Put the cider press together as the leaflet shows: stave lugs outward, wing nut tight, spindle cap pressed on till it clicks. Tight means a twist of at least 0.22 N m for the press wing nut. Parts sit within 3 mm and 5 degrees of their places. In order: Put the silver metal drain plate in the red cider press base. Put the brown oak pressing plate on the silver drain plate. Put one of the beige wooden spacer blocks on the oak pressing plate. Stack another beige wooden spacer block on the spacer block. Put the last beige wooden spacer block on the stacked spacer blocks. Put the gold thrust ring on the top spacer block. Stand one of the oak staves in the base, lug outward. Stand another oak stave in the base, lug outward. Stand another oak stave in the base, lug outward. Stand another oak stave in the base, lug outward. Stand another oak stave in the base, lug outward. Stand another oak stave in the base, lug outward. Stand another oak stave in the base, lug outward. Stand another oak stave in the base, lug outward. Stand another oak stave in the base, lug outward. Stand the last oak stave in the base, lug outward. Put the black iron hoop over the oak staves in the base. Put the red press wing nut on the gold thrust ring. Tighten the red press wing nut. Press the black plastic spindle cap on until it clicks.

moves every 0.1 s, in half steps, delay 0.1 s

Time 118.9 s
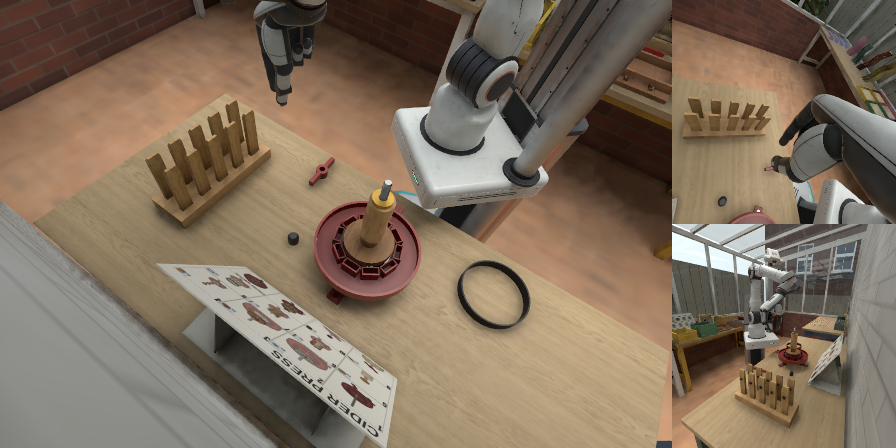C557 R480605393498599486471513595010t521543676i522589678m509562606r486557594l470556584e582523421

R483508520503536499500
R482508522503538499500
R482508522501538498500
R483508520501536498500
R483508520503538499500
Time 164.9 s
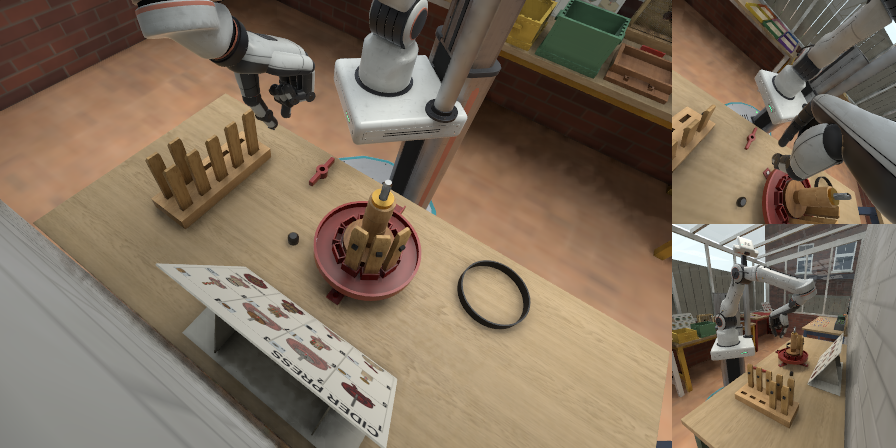C557 R478614386510599497561496579004t522548676i522586678m509562605r486557593l470555584e516536441

B519462500
B515471500
B511480500
B505490500
hold
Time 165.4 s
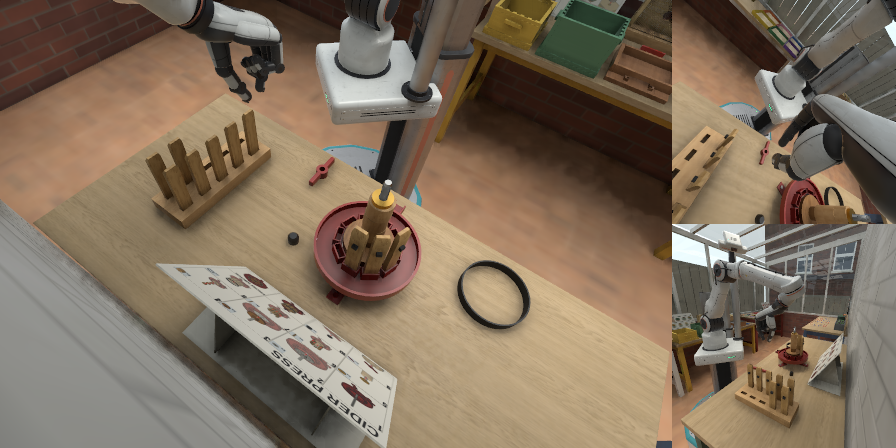C557 R464614403511599497561496579004t522548676i522586678m509562605r486557593l470555584e503536457

hold
hold
hold
hold
hold
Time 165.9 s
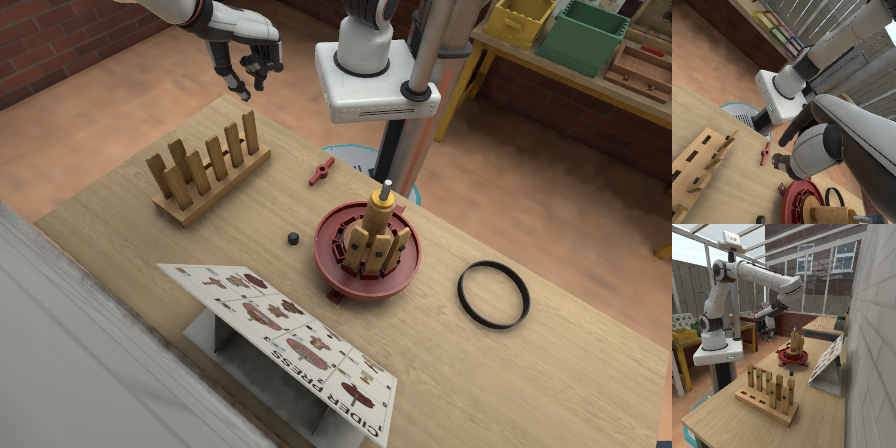C557 R464614403510599497561496579004t522548676i522586678m509562605r486557593l470555584e502536458

hold
R498490503499488502500t499496501i499504500
R495482504495476504500
R495476501494468506500
R492478502497464505500
